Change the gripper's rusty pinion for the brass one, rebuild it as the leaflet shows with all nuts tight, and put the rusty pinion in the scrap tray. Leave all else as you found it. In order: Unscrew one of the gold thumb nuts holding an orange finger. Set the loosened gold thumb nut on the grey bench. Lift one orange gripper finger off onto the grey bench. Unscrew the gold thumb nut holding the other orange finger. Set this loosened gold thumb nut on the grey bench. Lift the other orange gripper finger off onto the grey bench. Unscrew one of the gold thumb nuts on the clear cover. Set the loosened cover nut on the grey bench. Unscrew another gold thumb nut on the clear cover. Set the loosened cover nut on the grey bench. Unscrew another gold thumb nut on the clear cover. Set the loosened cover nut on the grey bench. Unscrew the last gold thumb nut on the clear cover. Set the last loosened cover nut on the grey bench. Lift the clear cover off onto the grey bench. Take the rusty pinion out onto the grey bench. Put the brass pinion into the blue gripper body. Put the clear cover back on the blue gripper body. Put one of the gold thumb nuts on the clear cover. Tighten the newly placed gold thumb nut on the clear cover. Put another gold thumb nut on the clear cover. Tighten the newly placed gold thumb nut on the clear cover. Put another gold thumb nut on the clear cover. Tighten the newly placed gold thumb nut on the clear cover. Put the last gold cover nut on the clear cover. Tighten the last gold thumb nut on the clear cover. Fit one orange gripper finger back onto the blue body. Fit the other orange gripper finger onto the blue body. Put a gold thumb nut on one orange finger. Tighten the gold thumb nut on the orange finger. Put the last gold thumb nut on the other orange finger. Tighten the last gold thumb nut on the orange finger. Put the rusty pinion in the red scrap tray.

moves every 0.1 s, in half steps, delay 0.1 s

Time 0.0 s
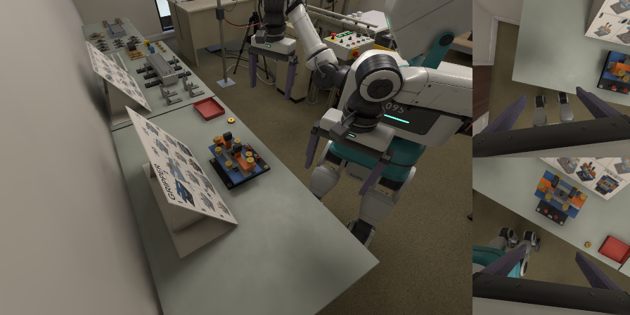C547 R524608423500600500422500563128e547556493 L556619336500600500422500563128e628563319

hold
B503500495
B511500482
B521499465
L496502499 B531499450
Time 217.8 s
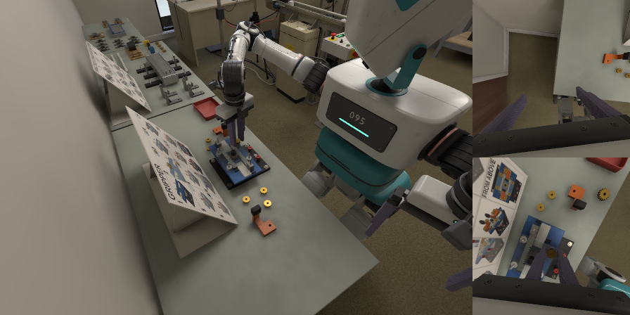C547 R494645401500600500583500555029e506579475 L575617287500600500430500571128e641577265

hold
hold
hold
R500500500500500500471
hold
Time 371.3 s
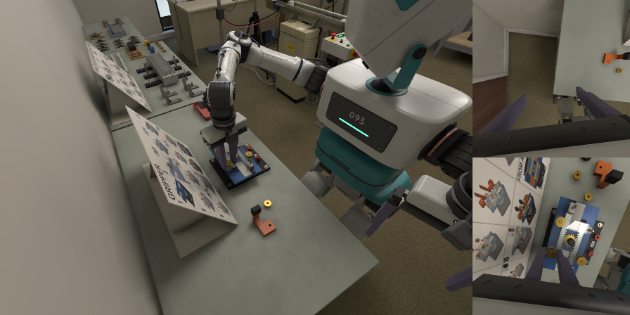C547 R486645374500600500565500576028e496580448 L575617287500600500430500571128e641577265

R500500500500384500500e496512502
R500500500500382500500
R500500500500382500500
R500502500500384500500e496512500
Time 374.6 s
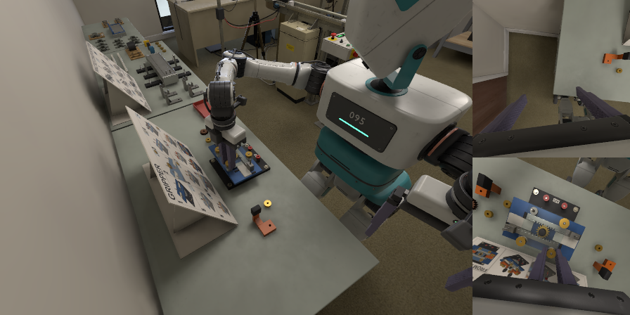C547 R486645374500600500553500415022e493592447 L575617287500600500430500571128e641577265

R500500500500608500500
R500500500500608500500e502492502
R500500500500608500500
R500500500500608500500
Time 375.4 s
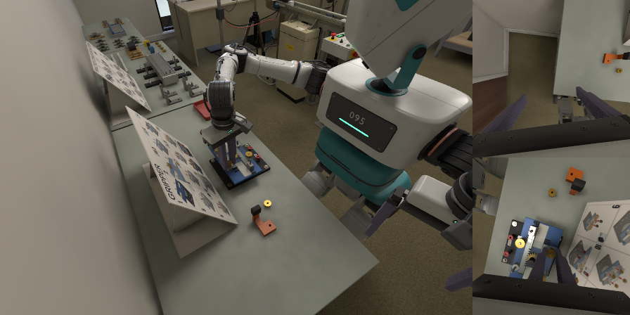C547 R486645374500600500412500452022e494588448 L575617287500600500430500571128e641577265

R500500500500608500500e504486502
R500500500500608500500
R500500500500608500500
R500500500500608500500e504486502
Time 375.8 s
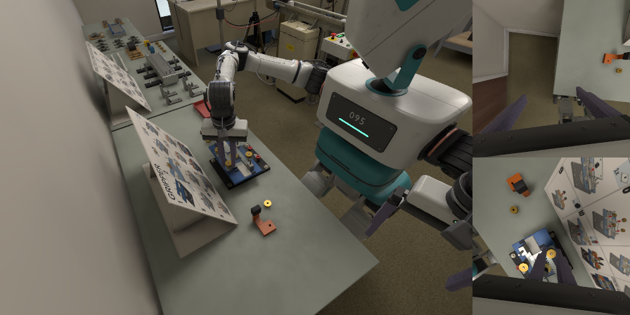C547 R486645374500600500405500531022e494586448 L575617287500600500430500571128e641577265

R500500500500608500500
R500500500500608500500
R500500500500608500500
R500500500500608500500e504486498
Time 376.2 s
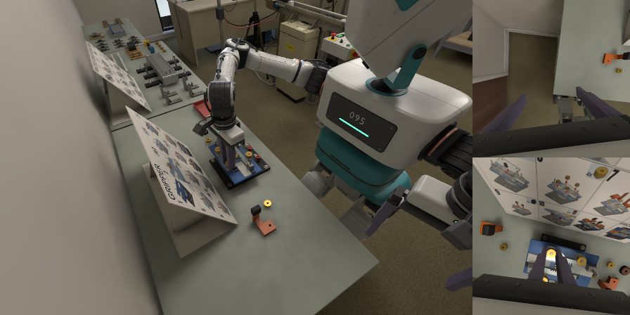C547 R486645374500600500458500591022e495584448 L575617287500600500430500571128e641577265

R500500500500608500500
R500500500500608500500
R500500500500608500500e506484500
R500500500500608500500
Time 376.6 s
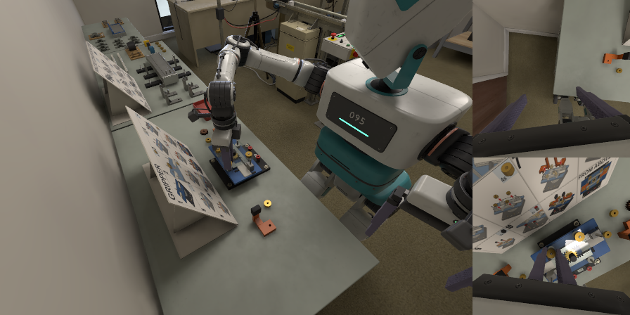C547 R486645374500600500538500593022e496580448 L575617287500600500430500571128e641577265

R500500500500608500500
R500500500500600500510e506484500
R500500500500562500506
R500500500500522500500
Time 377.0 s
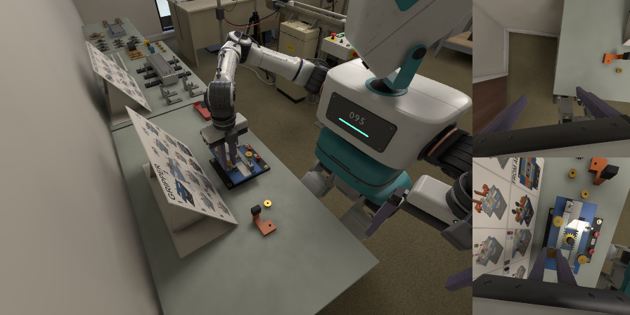C547 R486645374500600500591500542023e497577448 L575617287500600500430500571128e641577265

hold
R500500500500492500500
R500500500500450500500
R500500500500406500500
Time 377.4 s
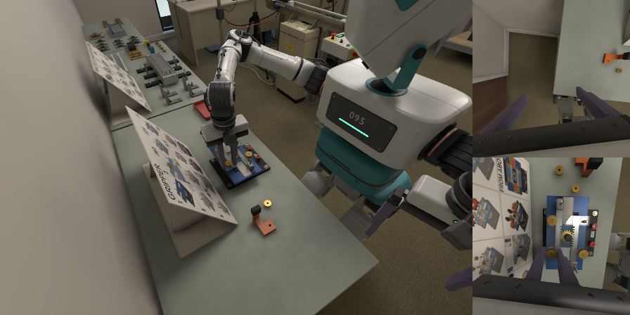C547 R486645374500600500585500552028e497578448 L575617287500600500430500571128e641577265

R500500500500386500500e496512502
R500500500500384500500
R500500500500384500500
R500500500500382500500e496512500
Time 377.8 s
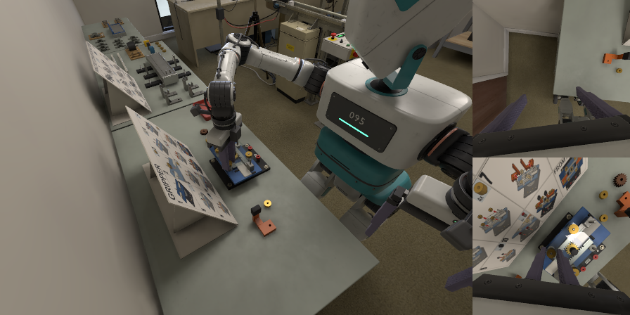C547 R486645374500600500526500597028e496582448 L575617287500600500430500571128e641577265

R500500500500382500500
R500500500500384500500
R500500500502384500500e496510498
R500500500502382502500
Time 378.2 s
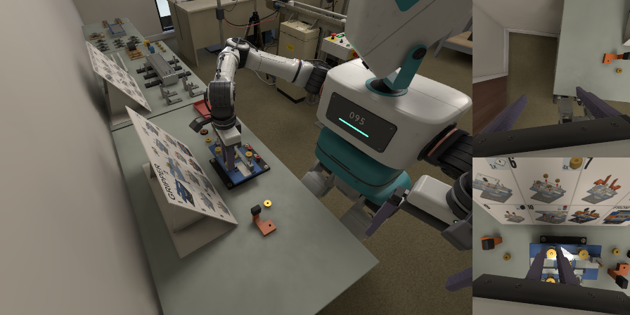C547 R486645374500600500442501581028e495584448 L575617287500600500430500571128e641577265

R500500500500382500500
R500502502500384500500e498510502
R498500500500384500500
R500498498500382500500
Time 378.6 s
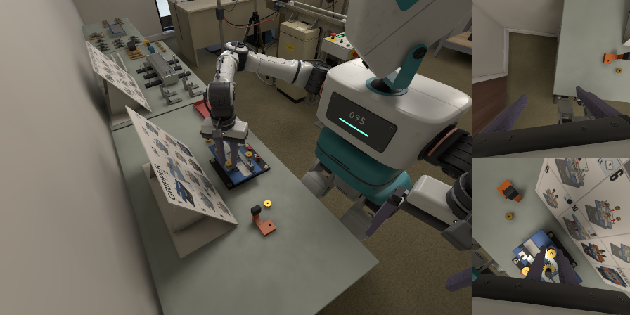C547 R486645374500600500400500506028e494587448 L575617287500600500430500571128e641577265

R500500500500382500500e498508500
R500500500500384502500
R500500500500384502500
R500502500500384500500
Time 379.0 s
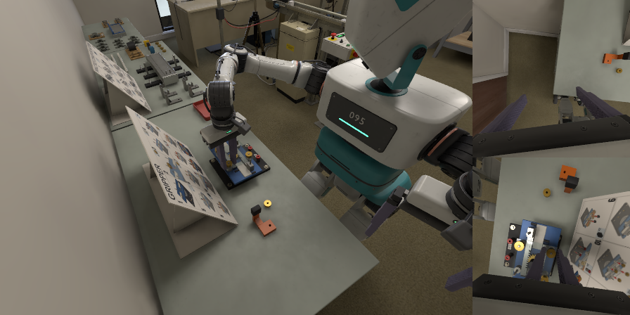C547 R486645374500600500432500426028e493589448 L575617287500600500430500571128e641577265

R500500500500384500500e498508498
R500500500500382500500
R500500500500382500500e498506498
R500500500500384500500
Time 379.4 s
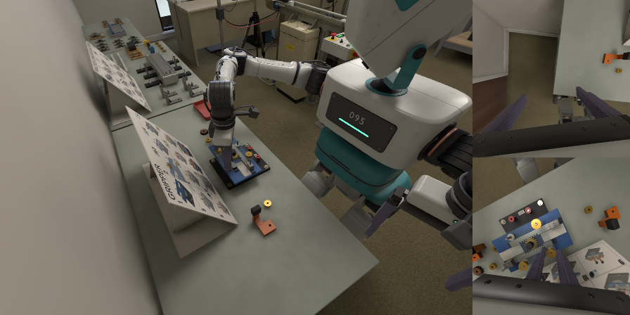C547 R486645374500600500526500403028e493592447 L575617287500600500430500571128e641577265

R500500500500384500500
R502502500500390500500e500504502
R500500500500432500500
R500498500500476500500
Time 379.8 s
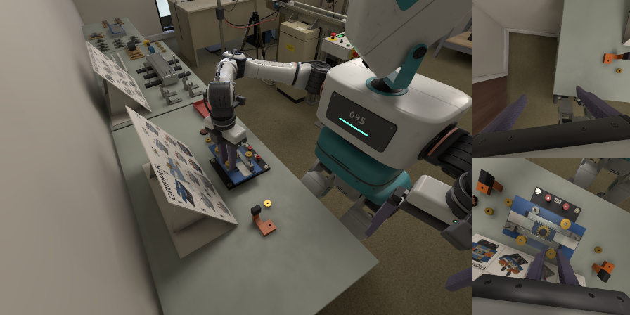C547 R486646374500600500582500443028e493593447 L575617287500600500430500571128e641577265

hold
hold
R500500500500502500472
hold
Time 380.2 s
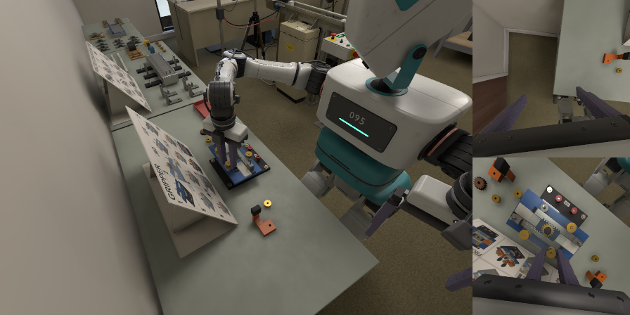C547 R486645374500600500584500447028e493593447 L575617287500600500430500571128e641577265

hold
hold
hold
hold
R500500500500506500500
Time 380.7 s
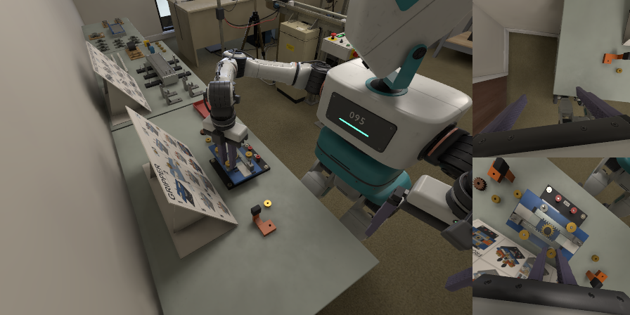C547 R486645374500600500584500446023e493592447 L575617287500600500430500571128e641577265

R500500500500544500500
R500500500500586500500
R500500500500604500500
R500500500500606502500e502490502
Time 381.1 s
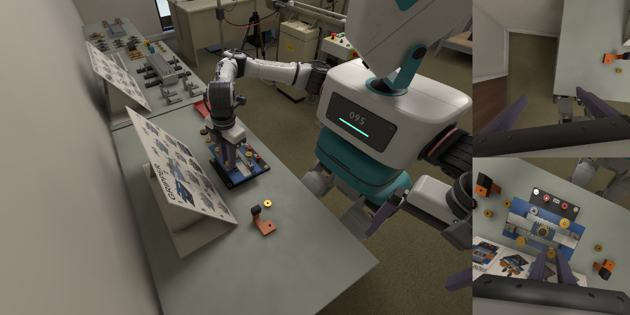C547 R486645374500600500554500416023e493592447 L575617287500600500430500571128e641577265

R500500500500608500500
R500500500500608500500e502490500
R500500500500608500500
R500500500500608500500e502490500
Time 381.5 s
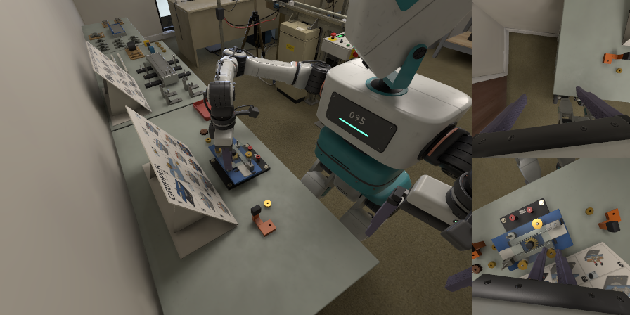C547 R486645374500600500466500406023e493590448 L575617287500600500430500571128e641577265

R500500500500608500500
R500500500500606500500e504486504
R500500500500606500500
R500500500500608500500
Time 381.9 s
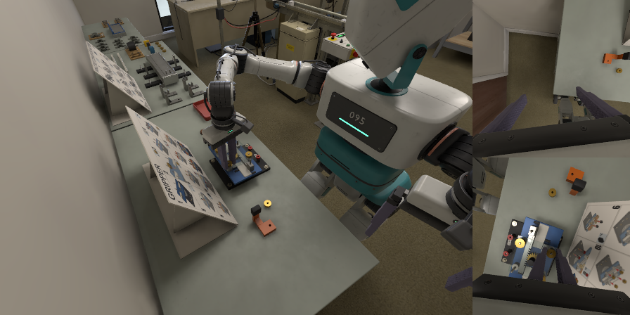C547 R486645374500600500413500451023e494588448 L575617287500600500430500571128e641577265

R500500500500608500500
R500500500500608500500e504486502
R500500500500608500500
R500500500500606500500
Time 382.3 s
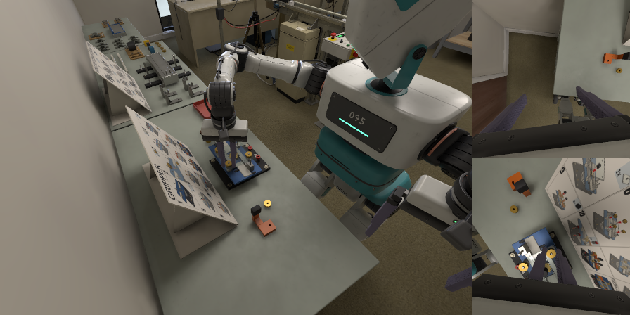C547 R486645374500600500405500530023e494586448 L575617287500600500430500571128e641577265

R500500500500606500500e504488502
R500500500500608500500
R500500500500608500500
R500500500500608500500e504486502
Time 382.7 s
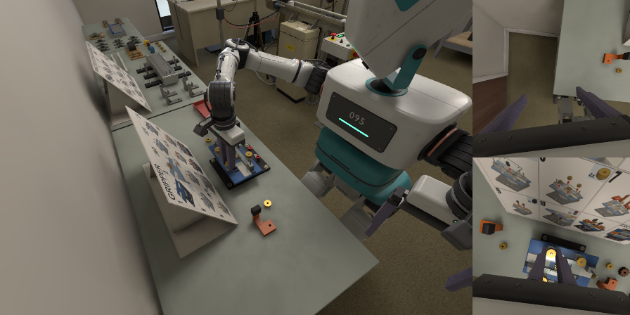C547 R486645374500600500456500590023e495584448 L575617287500600500430500571128e641577265

R500500500500608500500
R500500500500608500500
R500500500500608500500e506486502
R500500500498602500500
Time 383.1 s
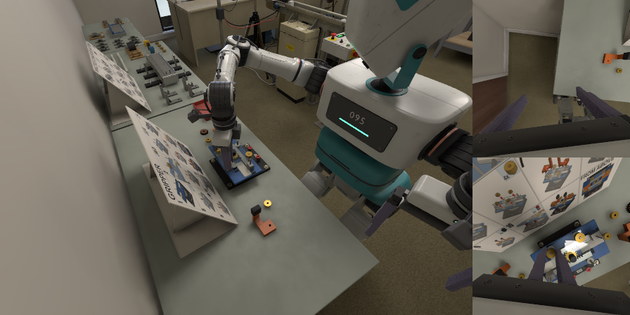C547 R486645374500600500534500594023e496580448 L575617287500600500430500571128e641577265

R500500500500566500500
R500500500500524500500
hold
hold
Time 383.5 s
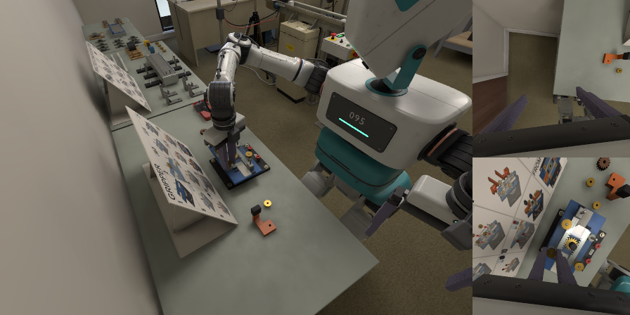C547 R486645374500600500567500574023e496580448 L575617287500600500430500571128e641577265

R500500500500532500500
R500500500500558500500
R500500500500542500500
R500500500500514500500
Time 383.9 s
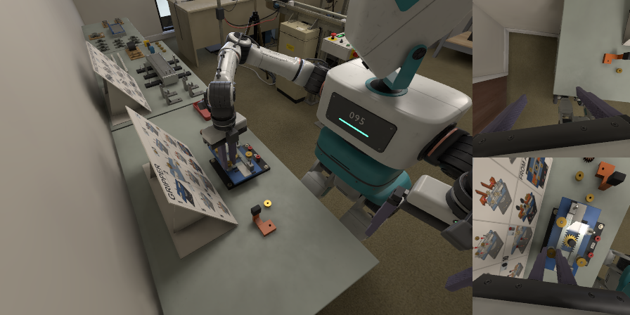C547 R486645374500600500584500555022e497579448 L575617287500600500430500571128e641577265

hold
hold
R500500502500502500510
R500500502500502500507
hold
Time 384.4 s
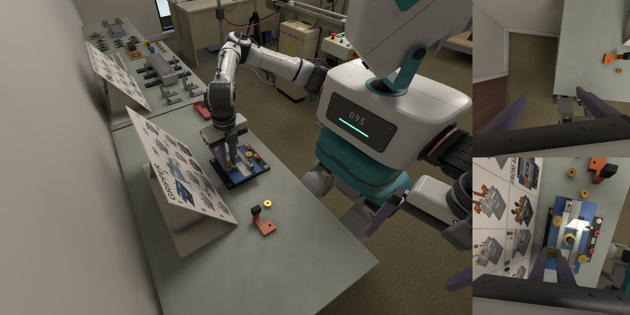C547 R486645374500600500585500553027e497579448 L575617287500600500430500571128e641577265

hold
R500488500
R500470498e506482500
R500466498e508478498
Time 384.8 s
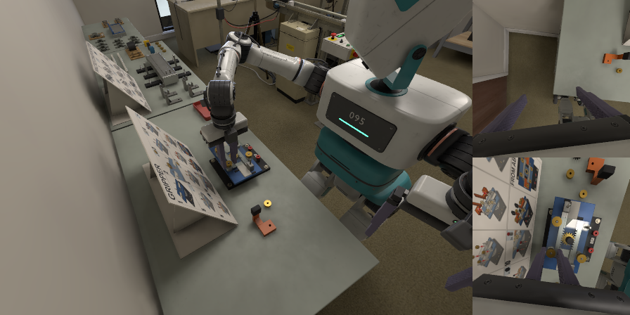C547 R486642374500600500585500553028e497577448 L575617287500600500430500571128e641577265

R500476500e506486500
R498484512500482500508
R495484534500450500500
R493484554500426500500
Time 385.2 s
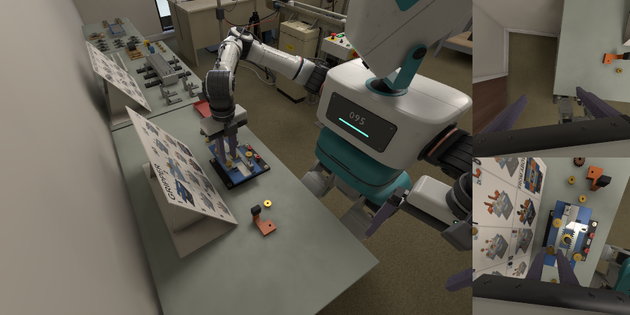C547 R486638377500600500575500567028e498576451 L575617287500600500430500571128e641577265

R491486566500412500500
R490490568500408500500
R490494568502406500500e511518558
R490496570502406500500e515516556
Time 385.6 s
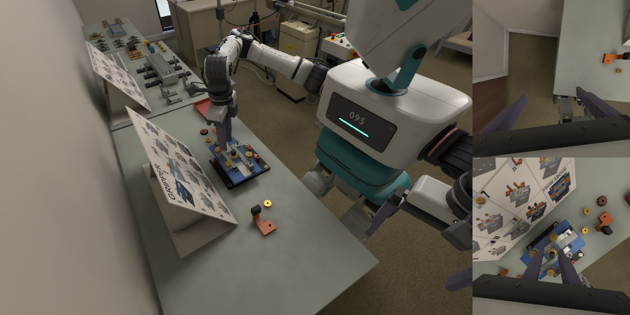C547 R484635392500600499516501599036e500581464 L575617287500600500430500571128e641577265

R490498570502406500500e515522554
R488500568502406500500e517526554
R488502568502406500500e519524550
R491508566502406500500e521524548
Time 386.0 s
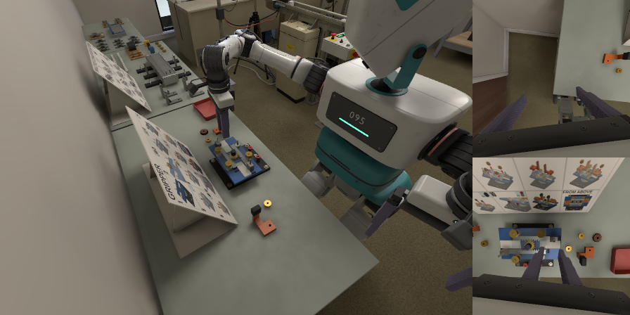C547 R481635407500600499447501585036e504587477 L575617287500600500430500571128e641577265

R493518564502404500500
R493532556502406500500
R493544544502408500500
R495546530500418502500
